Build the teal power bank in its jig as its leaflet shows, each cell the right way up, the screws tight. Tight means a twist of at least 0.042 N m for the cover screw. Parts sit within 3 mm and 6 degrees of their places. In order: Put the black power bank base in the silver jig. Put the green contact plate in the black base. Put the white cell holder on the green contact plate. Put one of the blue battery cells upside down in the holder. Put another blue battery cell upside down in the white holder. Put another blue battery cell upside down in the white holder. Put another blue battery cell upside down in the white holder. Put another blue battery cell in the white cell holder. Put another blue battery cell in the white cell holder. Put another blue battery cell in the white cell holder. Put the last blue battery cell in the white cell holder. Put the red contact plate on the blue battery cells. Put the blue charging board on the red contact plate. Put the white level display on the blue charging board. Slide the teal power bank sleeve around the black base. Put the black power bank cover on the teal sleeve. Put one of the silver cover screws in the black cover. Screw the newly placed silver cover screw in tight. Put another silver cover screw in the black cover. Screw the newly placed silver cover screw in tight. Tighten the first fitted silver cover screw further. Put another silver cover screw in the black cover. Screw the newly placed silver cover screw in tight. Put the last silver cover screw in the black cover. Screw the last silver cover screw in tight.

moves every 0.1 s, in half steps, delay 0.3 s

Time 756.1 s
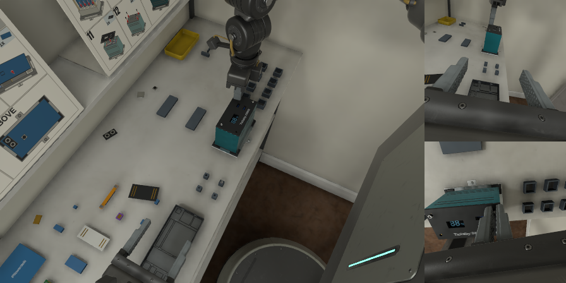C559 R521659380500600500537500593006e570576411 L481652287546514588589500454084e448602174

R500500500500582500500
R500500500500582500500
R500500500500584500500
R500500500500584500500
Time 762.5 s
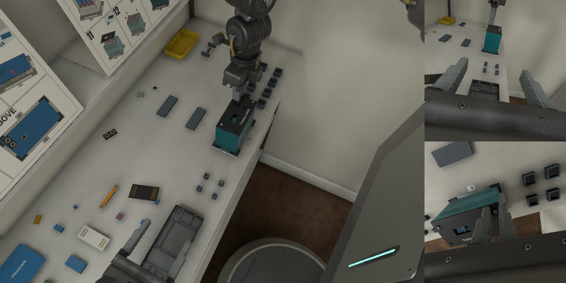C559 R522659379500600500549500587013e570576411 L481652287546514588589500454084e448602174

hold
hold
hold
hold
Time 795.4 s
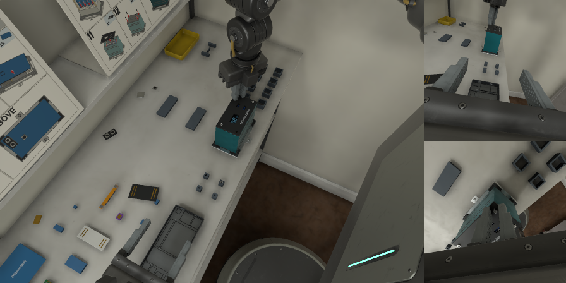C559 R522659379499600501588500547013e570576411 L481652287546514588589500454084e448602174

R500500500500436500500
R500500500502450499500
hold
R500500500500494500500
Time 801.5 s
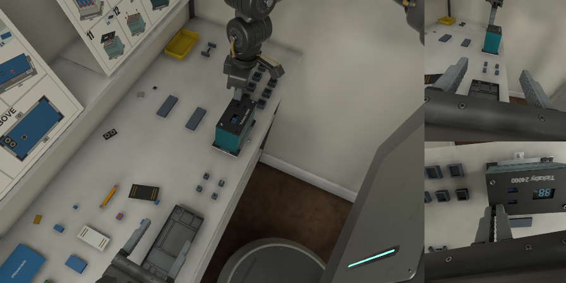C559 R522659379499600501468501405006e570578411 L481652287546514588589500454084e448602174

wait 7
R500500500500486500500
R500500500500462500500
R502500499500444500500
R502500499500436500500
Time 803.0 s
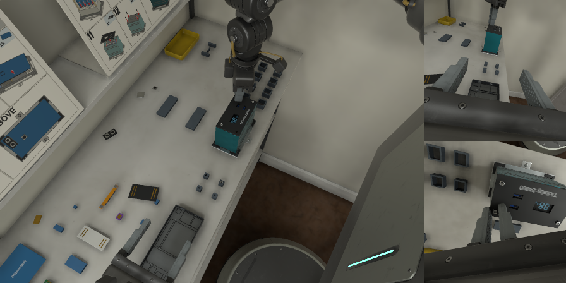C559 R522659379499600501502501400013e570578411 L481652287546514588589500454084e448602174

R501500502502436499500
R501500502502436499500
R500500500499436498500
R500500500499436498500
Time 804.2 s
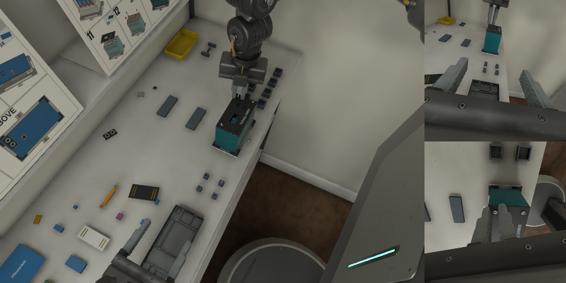C559 R522659380499600501599501485013e570577411 L481652287546514588589500454084e448602174

R499500498500436500500
R499500498500436500500
R499500498500436500500
R500500500500436500500
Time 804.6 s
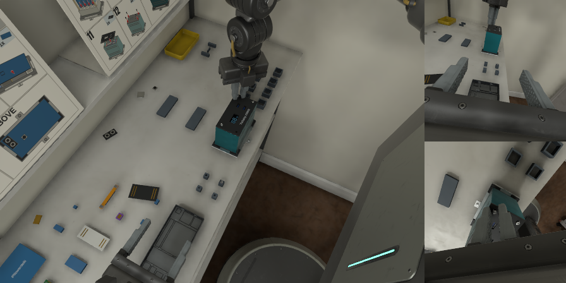C559 R522659380499600501595501531013e570577411 L481652287546514588589500454084e448602174

R500500500502436499500
R502500499502436499500
R502500499500436500500
R500500500500450500500
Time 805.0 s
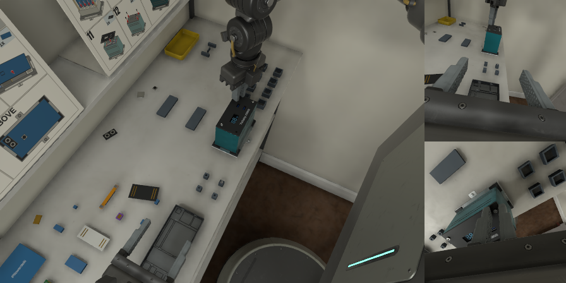C559 R522659379499600500571501571013e570576411 L481652287546514588589500454084e448602174

R498498501500476500500
hold
hold
hold
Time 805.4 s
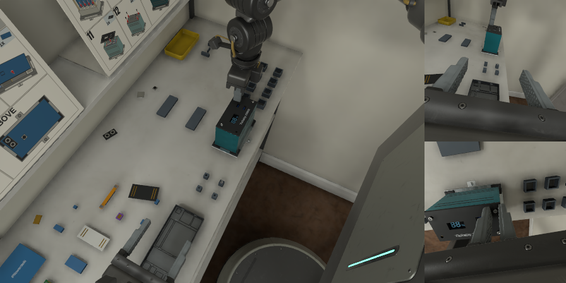C559 R522659379499600500535500594013e570576411 L481652287546514588589500454084e448602174

R501500502
hold
hold
hold
R500500500500500500487
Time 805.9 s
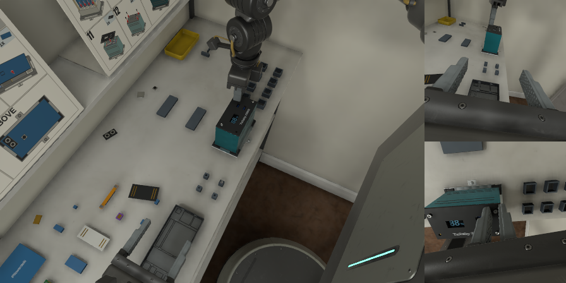C559 R521659380499600500532500595013e570576411 L481652287546514588589500454084e448602174

hold
hold
hold
hold
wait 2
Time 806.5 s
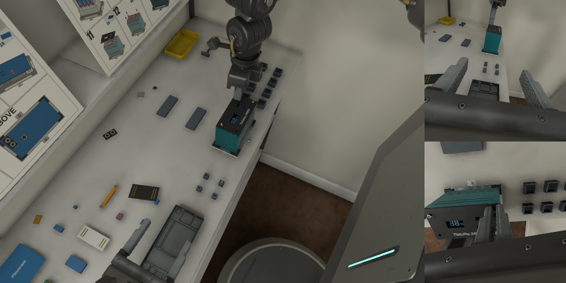C559 R521659380499600500532500595006e570576411 L481652287546514588589500454084e448602174

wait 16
R502500499500518500500
R502500499500550500500
R502500499500572500500
R500500500500580500500
R500500500500582500500
R500500500498582501500
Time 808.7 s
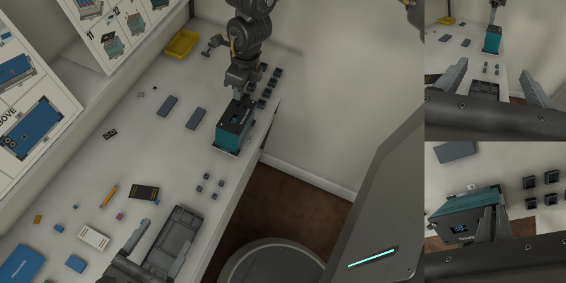C559 R521659380499600500553500585006e570576411 L481652287546514588589500454084e448602174

R500500500498584501500
R502500499500584500500
R502500499500582500500
R502500499500582500500
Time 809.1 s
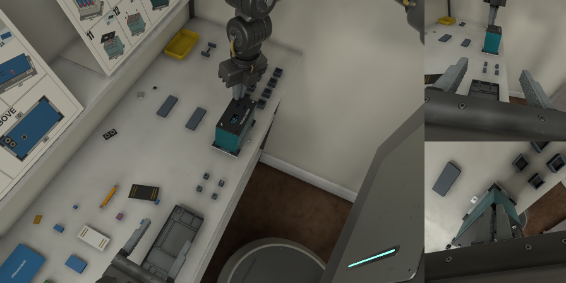C559 R522659380499600500591501540006e570578411 L481652287546514588589500454084e448602174

R500500500500582500500
R500500500501582502500
R500500500499582502500
R500500500498582501500
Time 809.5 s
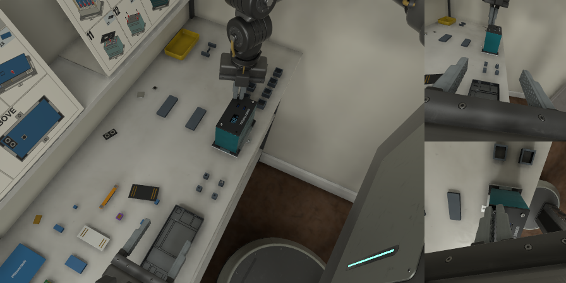C559 R522659380499600501598501482006e571579411 L481652287546514588589500454084e448602174

R500500500498582501500
R500500500500572500500
R500500500500550500500
R500500500500534500500
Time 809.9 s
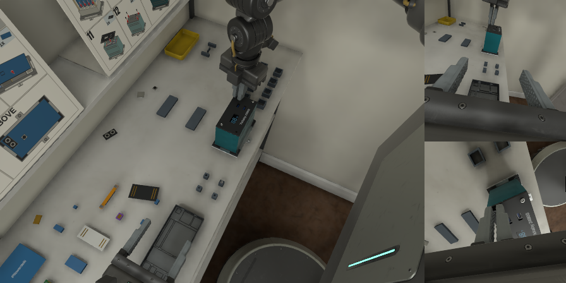C559 R522659380499600500571501430006e571579411 L481652287546514588589500454084e448602174

R500500500500528500500
R500500500500528500500
R500500500500528500500
R500500500500526500500
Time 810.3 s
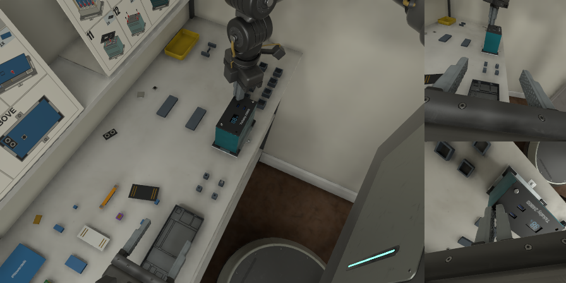C559 R522659380499600501543501410006e570579411 L481652287546514588589500454084e448602174

R500500500500526500500
R500500500500528500500
R500500500501528502500
R500500500501526502500
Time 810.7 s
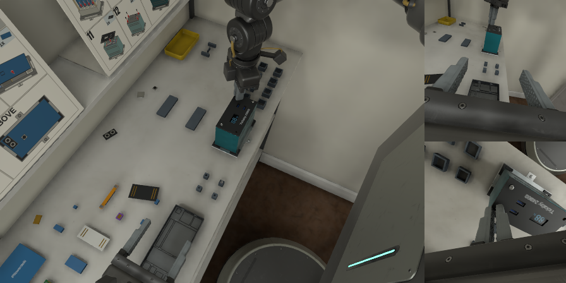C559 R522659379499600501525501403006e570579411 L481652287546514588589500454084e448602174

R500500500500528500500
R500500500500528500500
R500500500500528500500
R500500500498526501500
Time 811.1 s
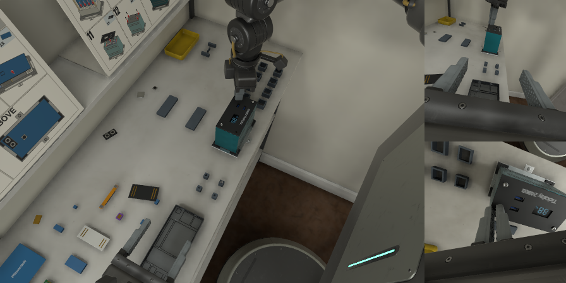C559 R522659379499600501505501400006e570579411 L481652287546514588589500454084e448602174

R500500500498526501500
R500500500500528500500
R500500500500528500500
R500500500500522500500
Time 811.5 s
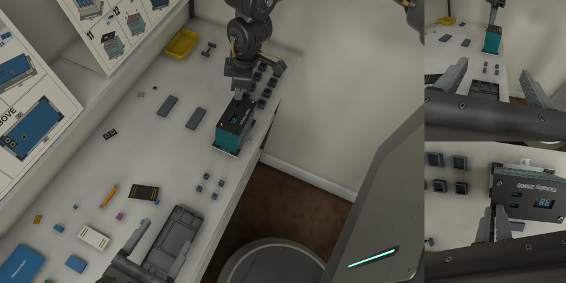C559 R522659379499600501485501401006e570578411 L481652287546514588589500454084e448602174

hold
hold
hold
R500500500500500500515
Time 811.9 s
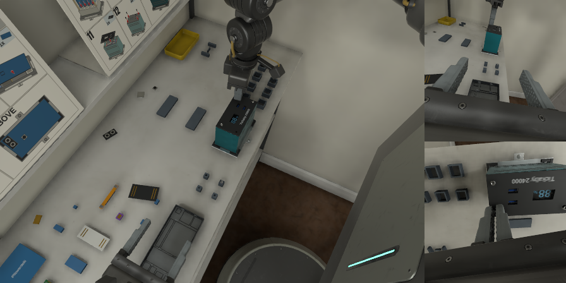C559 R522659379499600501468501405006e570579411 L481652287546514588589500454084e448602174

R500500500500500500507
hold
hold
hold
hold
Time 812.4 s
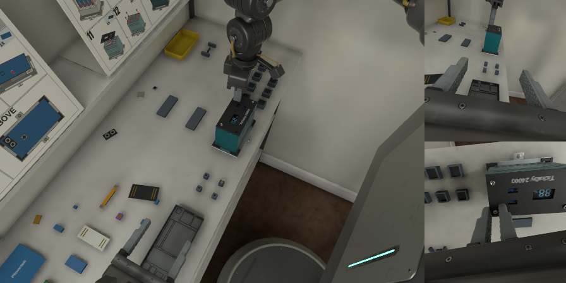C559 R522659379499600501468501405020e570578411 L481652287546514588589500454084e448602174

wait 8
R500500500500486500500
R500500500500462500500
R500500500500444500500
R500500500500436500500
R500500500502434499500
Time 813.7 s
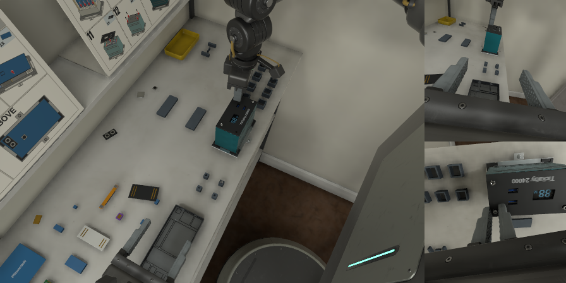C559 R522659379499600501471501404013e570578411 L481652287546514588589500454084e448602174

R500500500502436499500
R500500500500450500500
R501500502500474500500
hold
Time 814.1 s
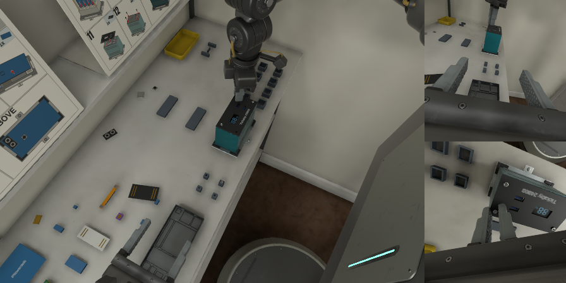C559 R522659379499600501514501401013e570578411 L481652287546514588589500454084e448602174

hold
hold
hold
hold
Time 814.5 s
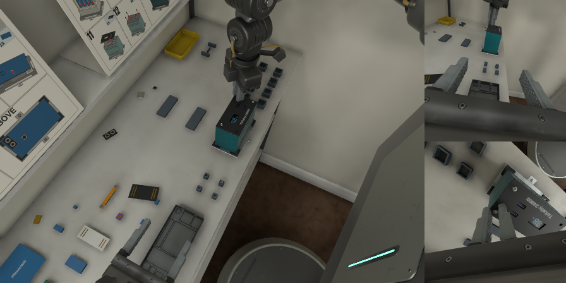C559 R522659380499600501537501407013e570578411 L481652287546514588589500454084e448602174

hold
R502500499500500500488
hold
hold
R500500500
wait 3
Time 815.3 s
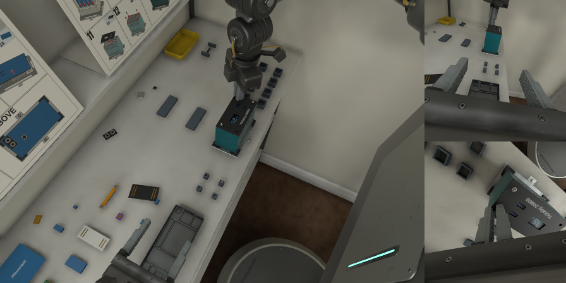C559 R522659380499600501537501407006e570578411 L481652287546514588589500454084e448602174

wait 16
R500500500500506500500
R500500500500514500500
R500500500500520500500
R500500500500518500500
R500500500500512500500
R500500500500508500500
R500500500500508500500
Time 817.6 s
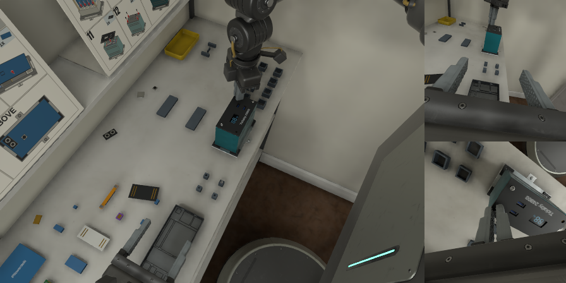C559 R522659380499600501529501404006e570578411 L481652287546514588589500454084e448602174

R500500500500508500500
R500500500500508500500
R500500500500508500500
R500500500500506500500
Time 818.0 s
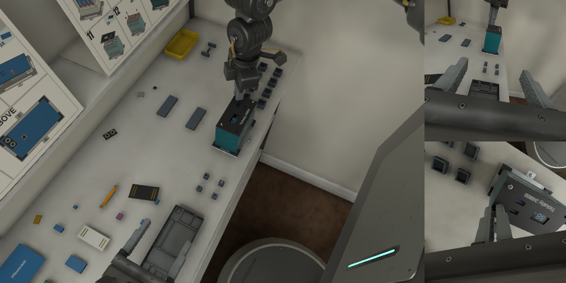C559 R522659379499600501521501402006e570578411 L481652287546514588589500454084e448602174

R500500500500506500500
R500500500500508500500
R500500500500508500500
R500500500500508500500
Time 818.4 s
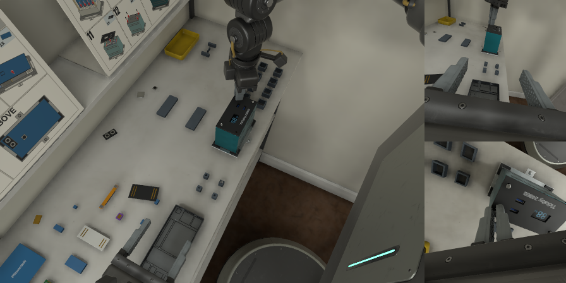C559 R522659379499600501516501401006e570578411 L481652287546514588589500454084e448602174

R500500500500508500500
R500500500500506500500
R500500500500506500500
R500500500500508500500
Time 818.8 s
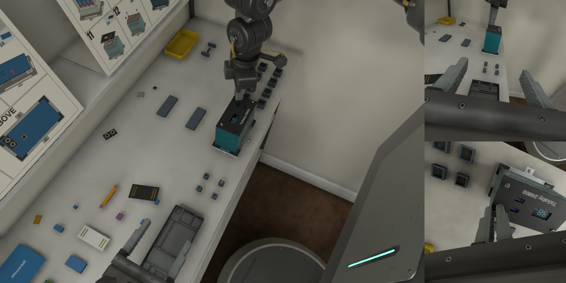C559 R522659379499600501511501401006e570578411 L481652287546514588589500454084e448602174

R500500500500508500500
R500500500500508500500
R500500500500508500500
R500500500498508501500
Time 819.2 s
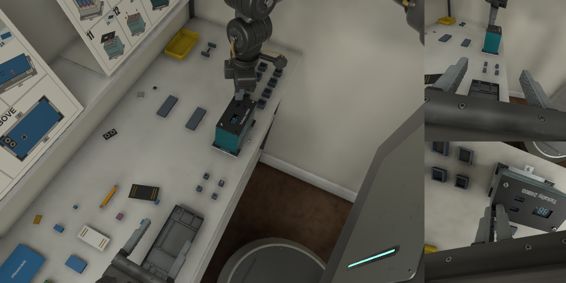C559 R522659379500600501506501400006e570578411 L481652287546514588589500454084e448602174

R500500500498506501500
R500500500500506500500
R500500500500508500500
R500500500500508500500
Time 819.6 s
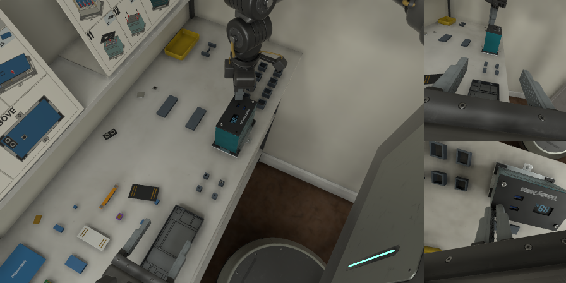C559 R522659379500600501501501400006e570578411 L481652287546514588589500454084e448602174

R500500500500508500500
R500500500500508500500
R500500500500508500500
R500500500500508500500
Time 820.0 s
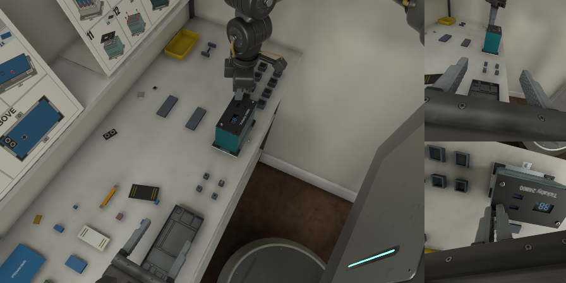C559 R522659379500600501496501400006e570578411 L481652287546514588589500454084e448602174

R500500500500506500500
R500500500500506500500
R500500500500508500500
R500500500500508500500
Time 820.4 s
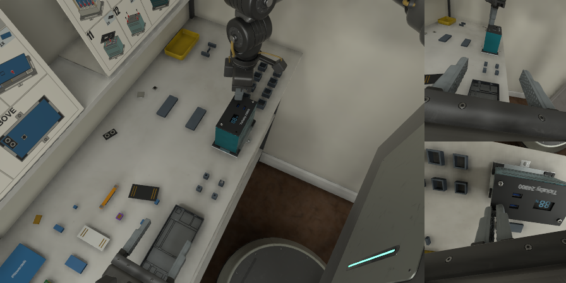C559 R522659379500600501490501400006e570579411 L481652287546514588589500454084e448602174

R500500500500508500500
R500500500501508502500
R500500500501508502500
R500500500500506500500
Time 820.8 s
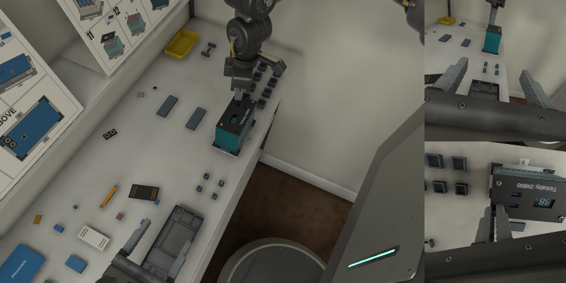C559 R522659379500600501485501401006e570578411 L481652287546514588589500454084e448602174

R500500500500510500500
R500500500500516500500
R500500500500520500500
R500500500500518500500
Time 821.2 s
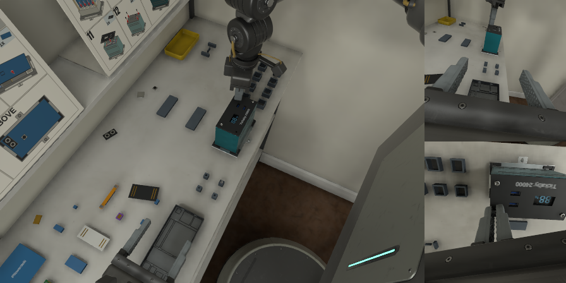C559 R522659379499600501480501402006e570579411 L481652287546514588589500454084e448602174

hold
hold
hold
R500500500500500500514
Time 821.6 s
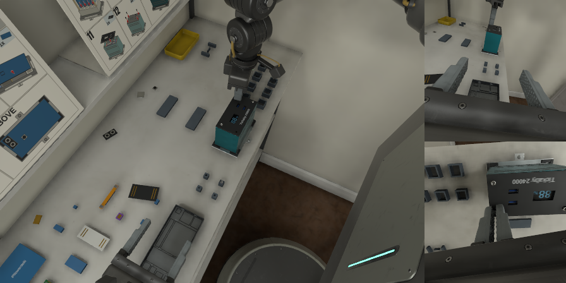C559 R522659379499600501469501405006e570579411 L481652287546514588589500454084e448602174

R500500500500500500507
hold
hold
hold
hold
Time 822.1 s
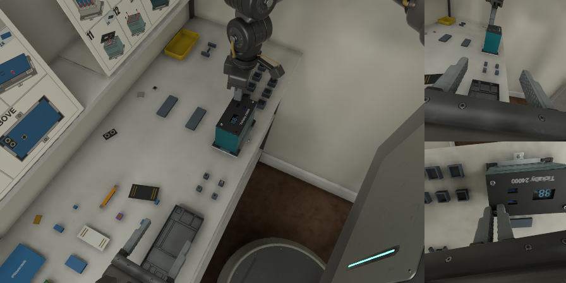C559 R522659379499600501468501405015e570579411 L481652287546514588589500454084e448602174

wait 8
R500500500500486500500
R500500500500462500500
R500500500500444500500
R500500500500436500500
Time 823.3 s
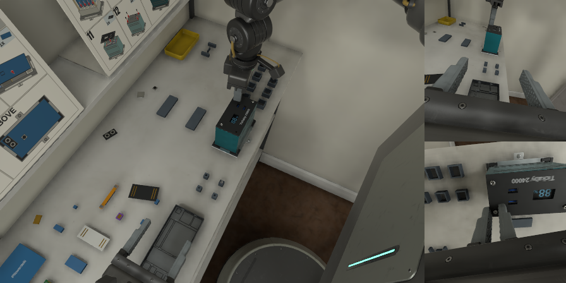C559 R522659379499600501469501405013e570579411 L481652287546514588589500454084e448602174

R500500500502436499500
R501500502502436499500
R500500500500436500500
R500500500500436500500
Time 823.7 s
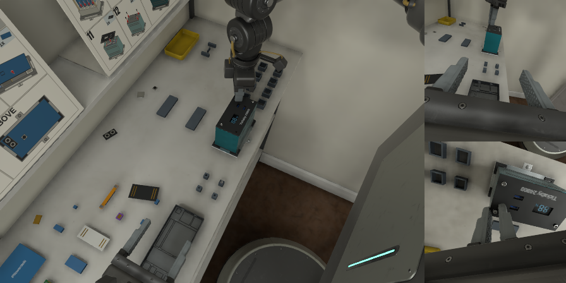C559 R522659379499600501508501400013e570578411 L481652287546514588589500454084e448602174

R500500500500436500500
R502500501502436499500
R502500501502436499500
R501500502502436499500
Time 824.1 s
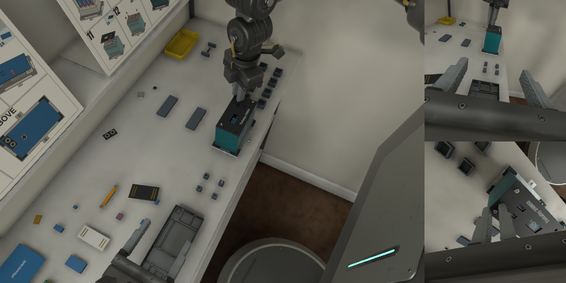C559 R522659379499600501552501415013e570578411 L481652287546514588589500454084e448602174

R500500500499436498500
R500500500499436498500
R500500500500436500500
R500500500500436500500
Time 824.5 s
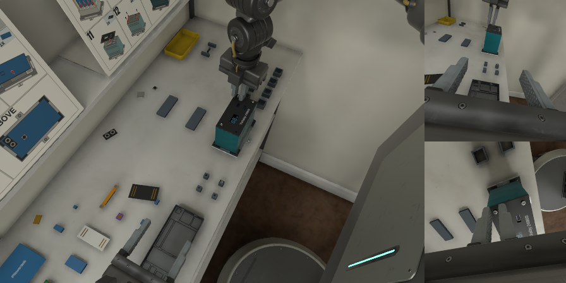C559 R522659380499600501585502447013e571578411 L481652287546514588589500454084e448602174

R502500499500436500500
R499500498500436500500
R499500498502436499500
R500500500502436499500
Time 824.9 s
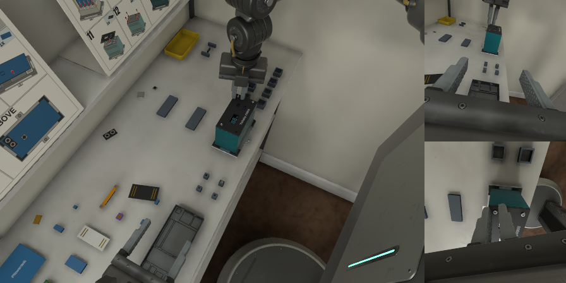C559 R522659380499600500600501491013e570577411 L481652287546514588589500454084e448602174

R500500500500436500500
R500500500500436500500
R500500500500436500500
R500500500500438500500
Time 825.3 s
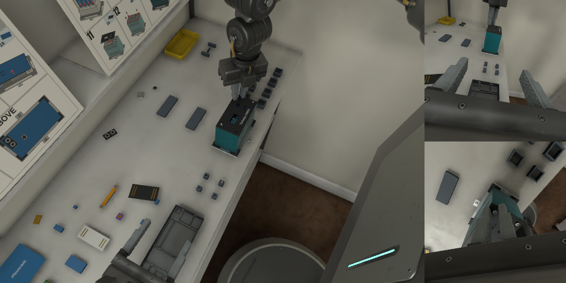C559 R522659380499600501593500537013e570577411 L481652287546514588589500454084e448602174

R500500500500436500500
R502500499500436500500
R502500499500436500500
R501500502500450500500
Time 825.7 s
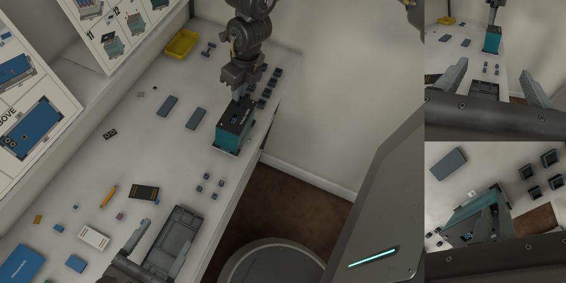C559 R521659380499600500567500574013e570577411 L481652287546514588589500454084e448602174

hold
R501500502502494499500
R500500500
R500500500500500500500
